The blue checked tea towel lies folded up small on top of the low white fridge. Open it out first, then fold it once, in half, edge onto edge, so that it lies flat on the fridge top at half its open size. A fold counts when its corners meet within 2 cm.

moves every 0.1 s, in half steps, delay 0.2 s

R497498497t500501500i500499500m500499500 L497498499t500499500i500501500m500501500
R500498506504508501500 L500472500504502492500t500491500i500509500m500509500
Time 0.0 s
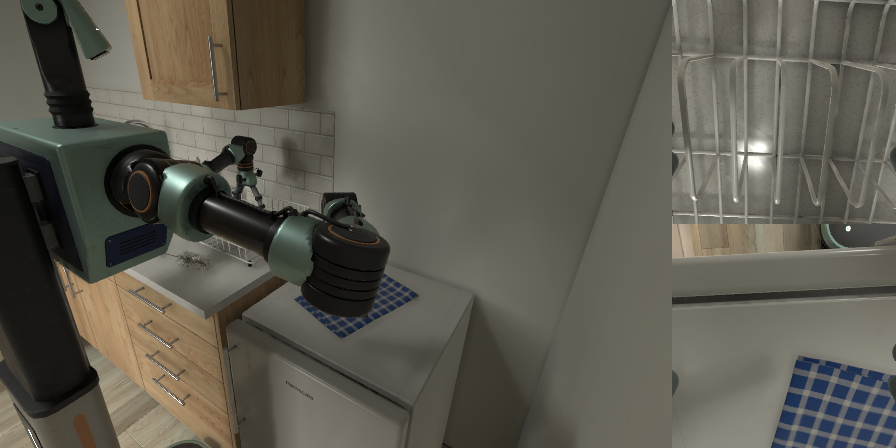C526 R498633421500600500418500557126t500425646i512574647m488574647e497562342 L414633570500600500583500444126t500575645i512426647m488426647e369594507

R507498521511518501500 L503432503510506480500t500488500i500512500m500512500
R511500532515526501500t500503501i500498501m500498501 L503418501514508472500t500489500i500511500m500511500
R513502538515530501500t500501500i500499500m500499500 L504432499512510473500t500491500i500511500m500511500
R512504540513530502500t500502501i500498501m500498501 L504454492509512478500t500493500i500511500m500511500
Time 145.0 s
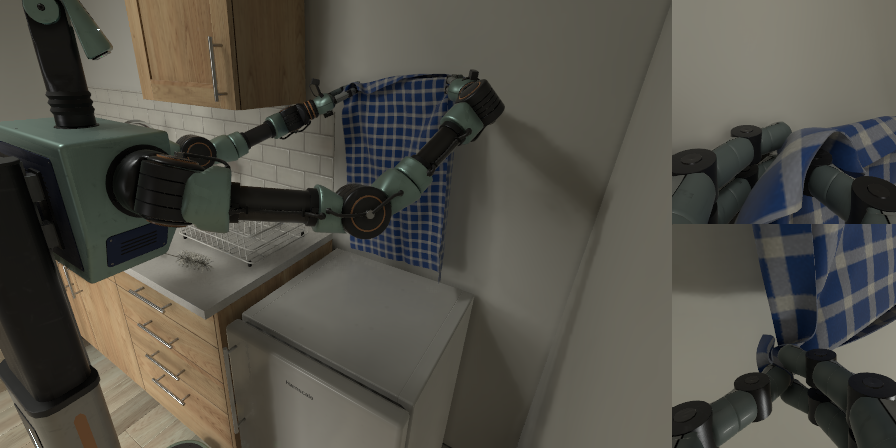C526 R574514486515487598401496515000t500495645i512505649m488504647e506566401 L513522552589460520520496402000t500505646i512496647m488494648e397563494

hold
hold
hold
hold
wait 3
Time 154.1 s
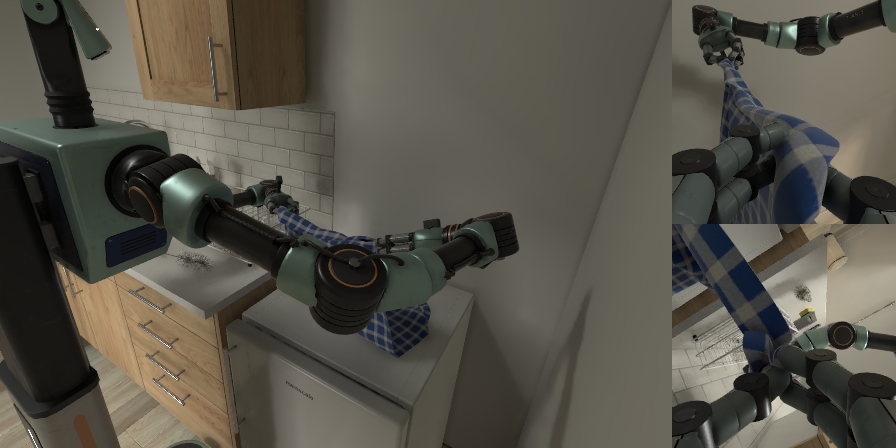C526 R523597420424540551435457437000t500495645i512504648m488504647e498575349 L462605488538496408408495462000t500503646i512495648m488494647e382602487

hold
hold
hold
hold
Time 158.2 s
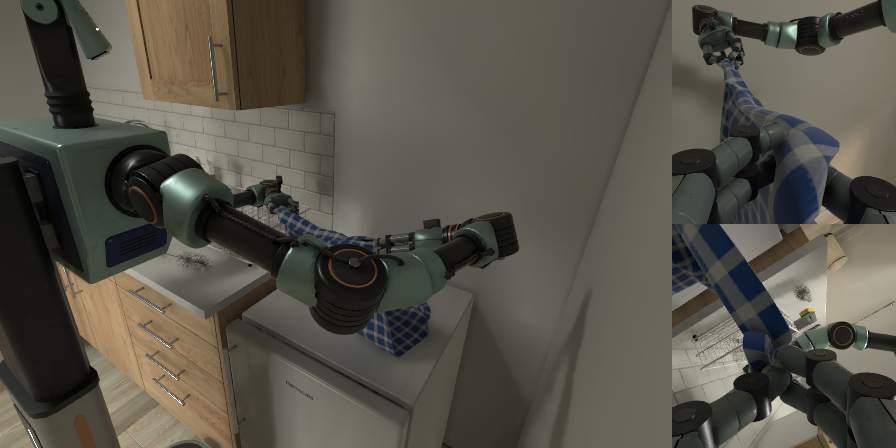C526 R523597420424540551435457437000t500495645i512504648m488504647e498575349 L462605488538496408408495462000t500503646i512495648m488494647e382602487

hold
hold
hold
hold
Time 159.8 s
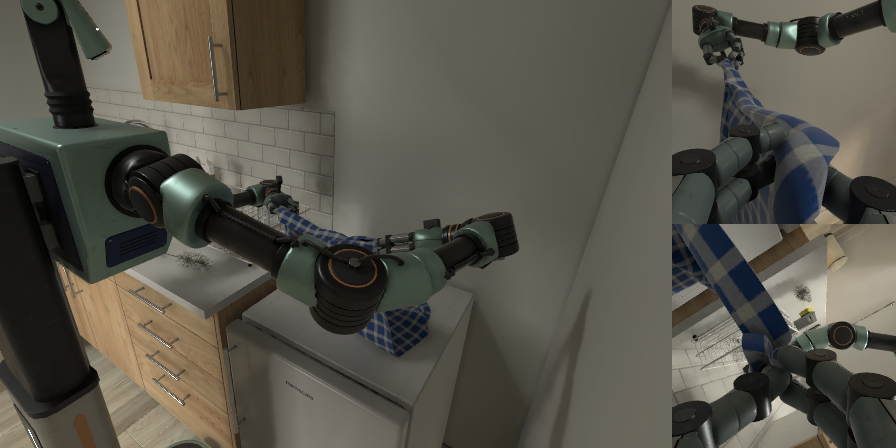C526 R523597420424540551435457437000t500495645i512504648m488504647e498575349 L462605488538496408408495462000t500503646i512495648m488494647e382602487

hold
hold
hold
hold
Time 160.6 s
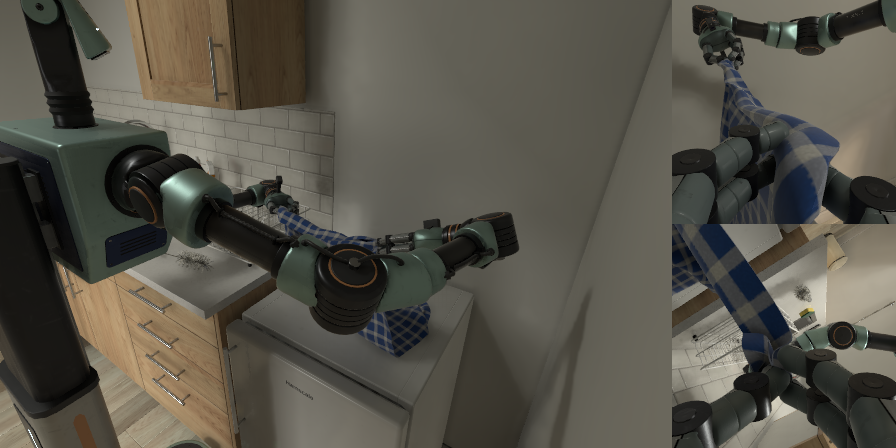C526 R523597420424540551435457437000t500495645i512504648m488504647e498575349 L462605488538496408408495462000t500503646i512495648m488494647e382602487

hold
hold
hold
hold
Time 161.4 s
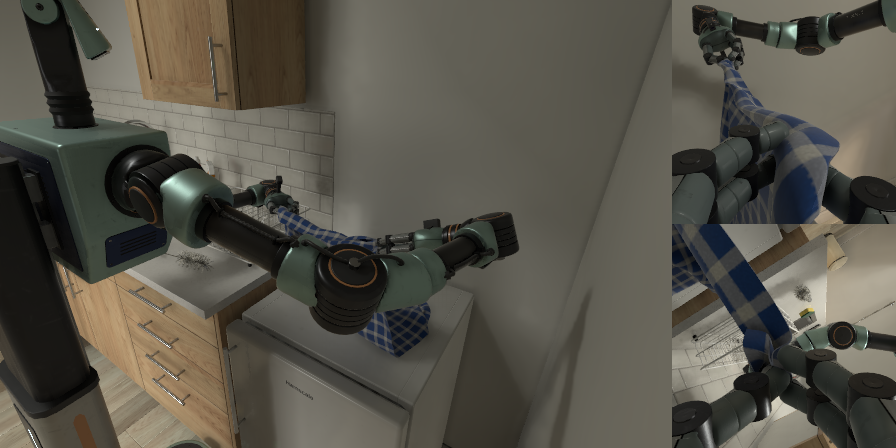C526 R523597420424540551435457437000t500495645i512504648m488504647e498575349 L462605488538496408408495462000t500503646i512495648m488494647e382602487

hold
hold
hold
hold
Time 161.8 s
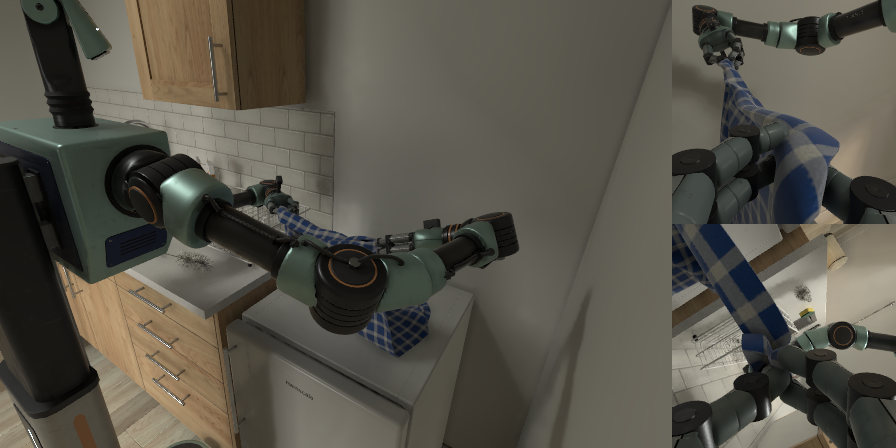C526 R523597420424540551435457437000t500495645i512504648m488504647e498575349 L462605488538496408408495462000t500503646i512495648m488494647e382602487

hold
hold
hold
hold
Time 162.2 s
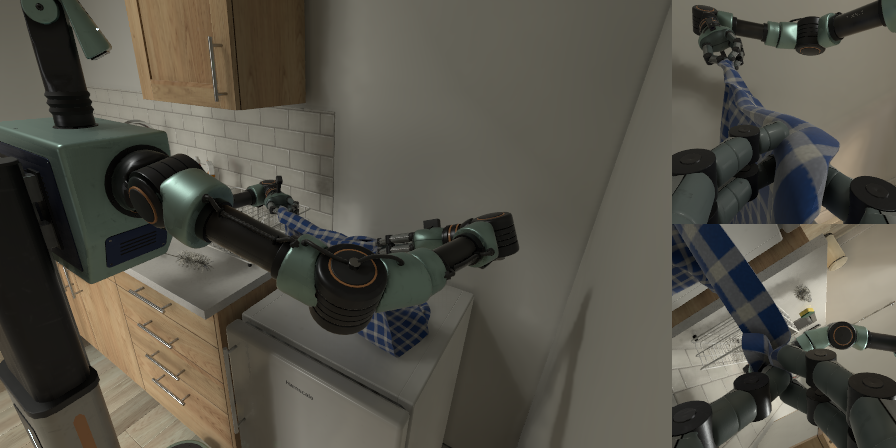C526 R523597420424540551435457437000t500495645i512504648m488504647e498575349 L462605488538496408408495462000t500503646i512495648m488494647e382602487

hold
hold
hold
hold
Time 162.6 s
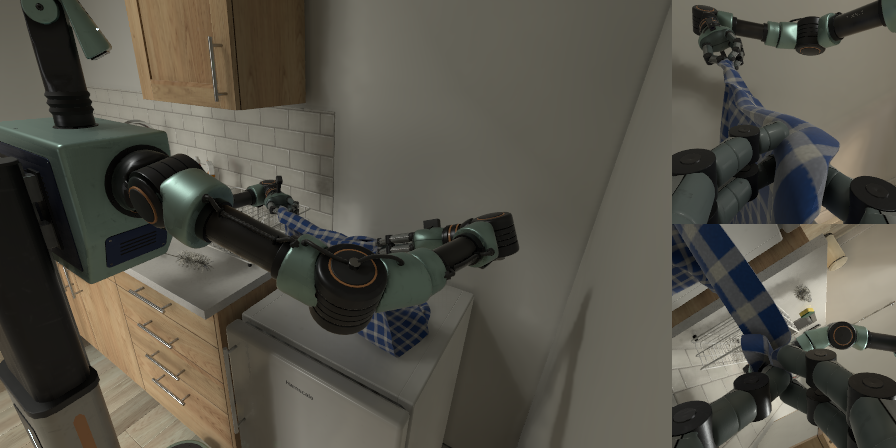C526 R523597420424540551435457437000t500495645i512504648m488504647e498575349 L462605488538496408408495462000t500503646i512495648m488494647e382602487

hold
hold
hold
hold
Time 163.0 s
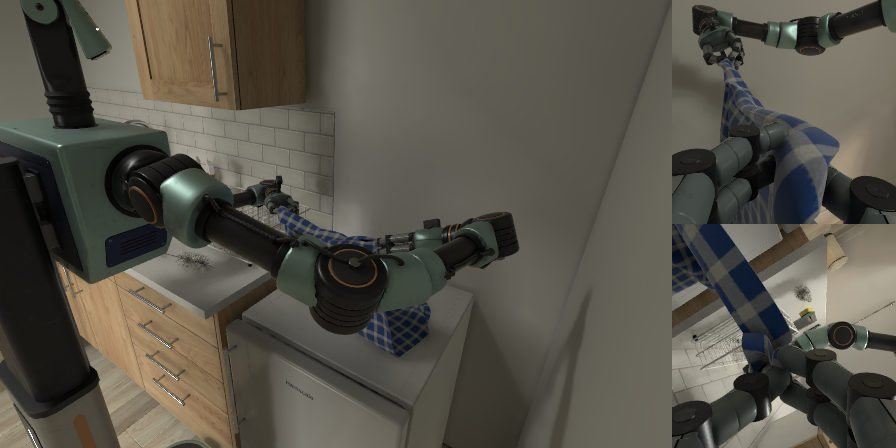C526 R523597420424540551435457437000t500495645i512504648m488504647e498575349 L462605488538496408408495462000t500503646i512495648m488494647e382602487

hold
hold
hold
hold
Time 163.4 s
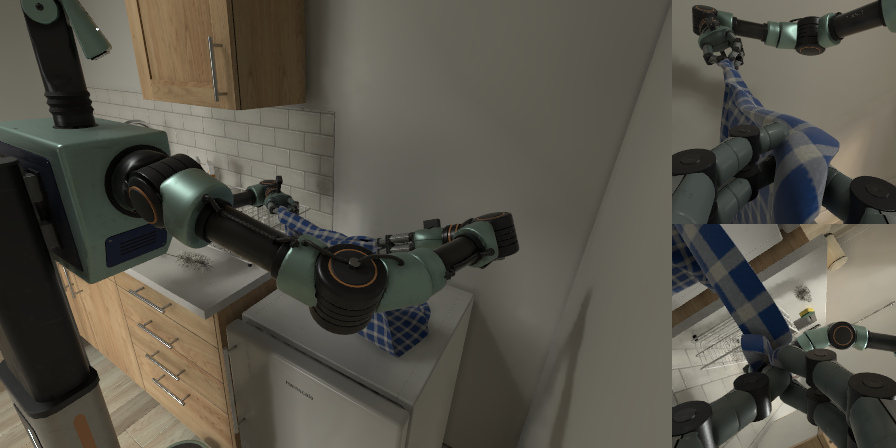C526 R523597420424540551435457437000t500495645i512504648m488504647e498575349 L462605488538496408408495462000t500503646i512495648m488494647e382602487

hold
hold
hold
hold
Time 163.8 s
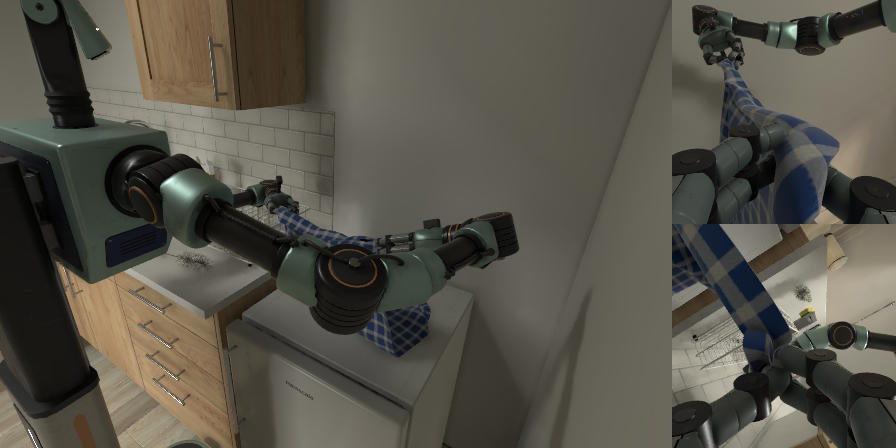C526 R523597420424540551435457437000t500495645i512504648m488504647e498575349 L462605488538496408408495462000t500503646i512495648m488494647e382602487

hold
hold
hold
hold
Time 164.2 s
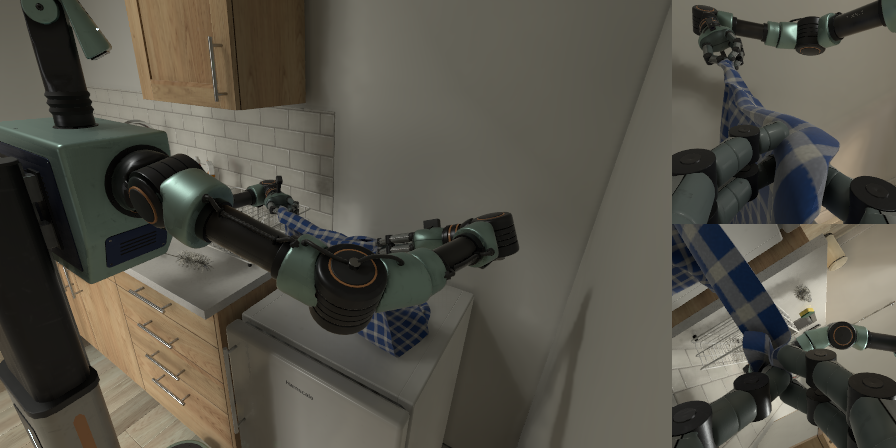C526 R523597420424540551435457437000t500495645i512504648m488504647e498575349 L462605488538496408408495462000t500503646i512495648m488494647e382602487

hold
hold
hold
hold
hold
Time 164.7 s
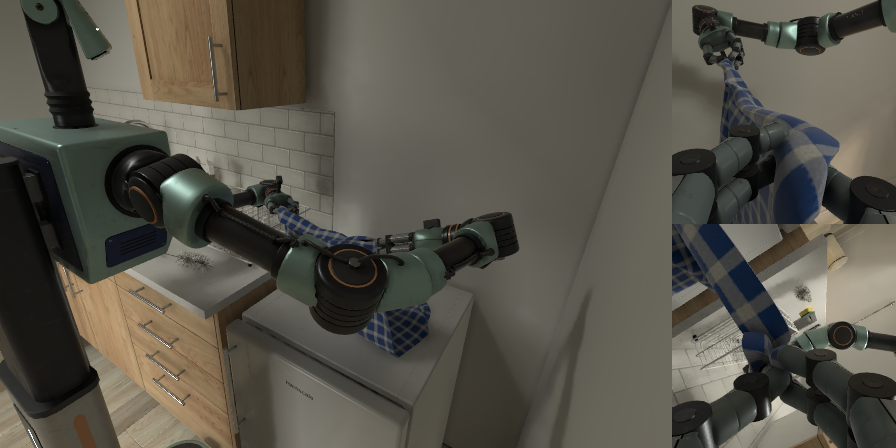C526 R523597420424540551435457437000t500495645i512504648m488504647e498575349 L462605488538496408408495462000t500503646i512495648m488494647e382602487

hold
hold
hold
hold
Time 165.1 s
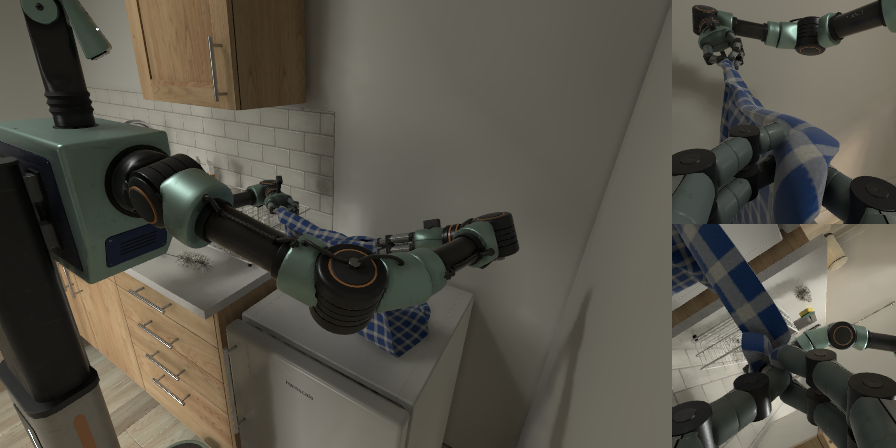C526 R523597420424540551435457437000t500495645i512504648m488504647e498575349 L462605488538496408408495462000t500503646i512495648m488494647e382602487

hold
hold
hold
hold
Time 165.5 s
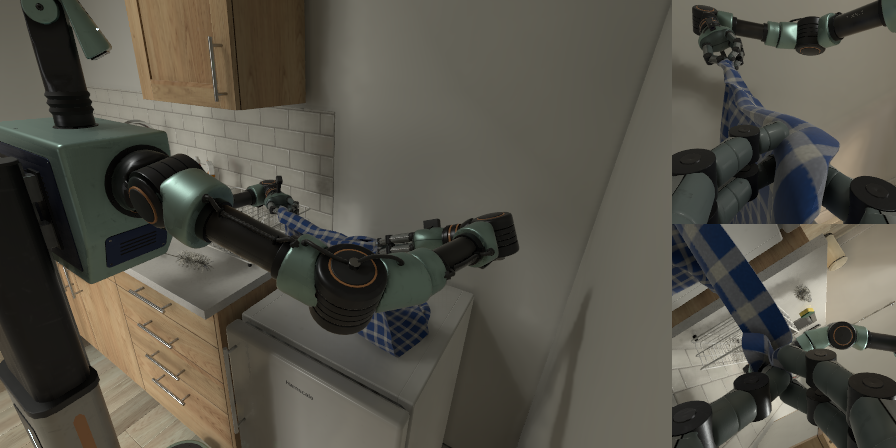C526 R523597420424540551435457437000t500495645i512504648m488504647e498575349 L462605488538496408408495462000t500503646i512495648m488494647e382602487

hold
hold
hold
hold
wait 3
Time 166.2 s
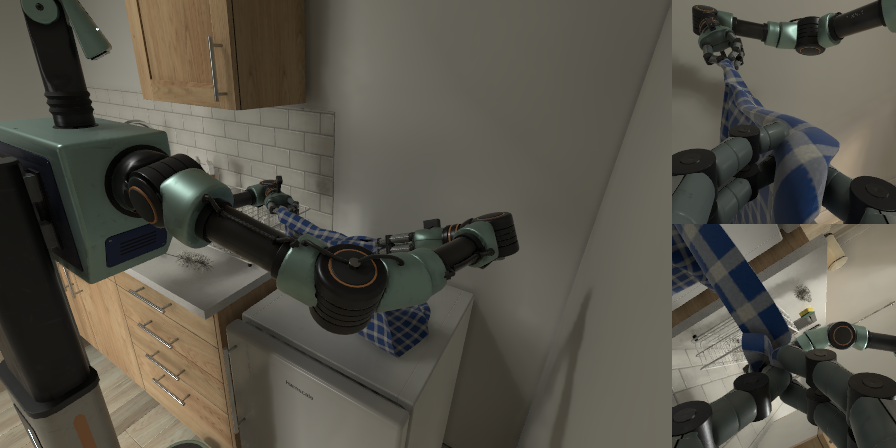C526 R523597420424540551435457437000t500495645i512504648m488504647e498575349 L462605488538496408408495462000t500503646i512495648m488494647e382602487

hold
hold
hold
hold
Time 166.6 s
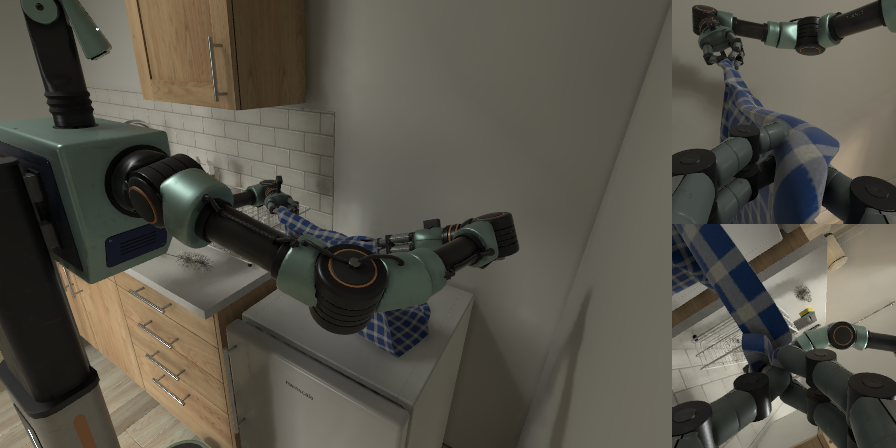C526 R523597420424540551435457437000t500495645i512504648m488504647e498575349 L462605488538496408408495462000t500503646i512495648m488494647e382602487

hold
hold
hold
hold
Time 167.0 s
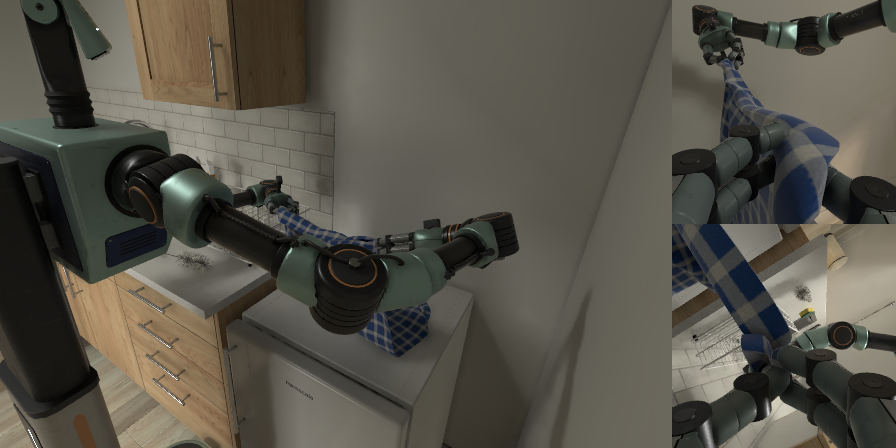C526 R523597420424540551435457437000t500495645i512504648m488504647e498575349 L462605488538496408408495462000t500503646i512495648m488494647e382602487

hold
hold
hold
hold
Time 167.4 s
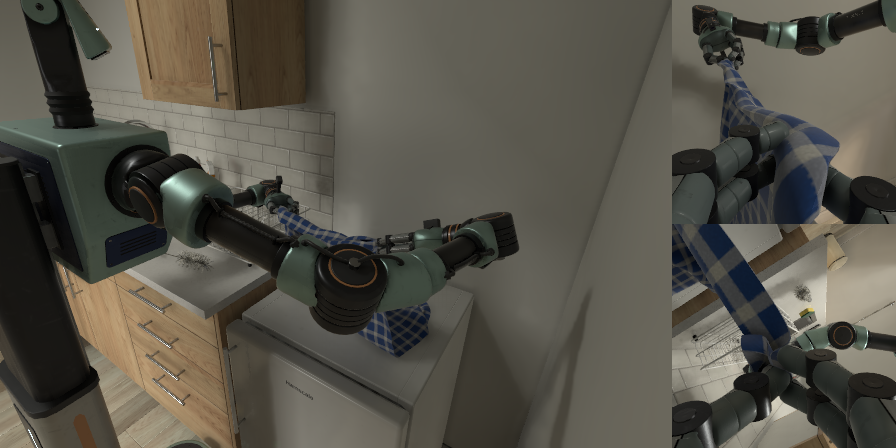C526 R523597420424540551435457437000t500495645i512504648m488504647e498575349 L462605488538496408408495462000t500503646i512495648m488494647e382602487

hold
hold
hold
hold
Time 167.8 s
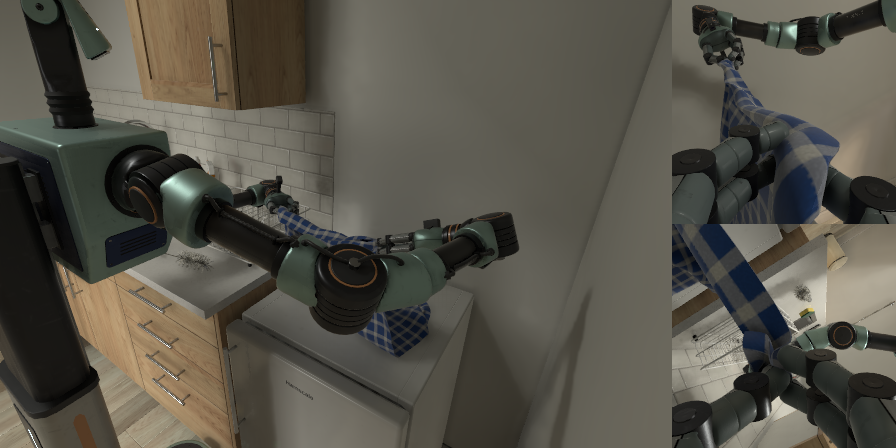C526 R523597420424540551435457437000t500495645i512504648m488504647e498575349 L462605488538496408408495462000t500503646i512495648m488494647e382602487

hold
hold
hold
hold
hold
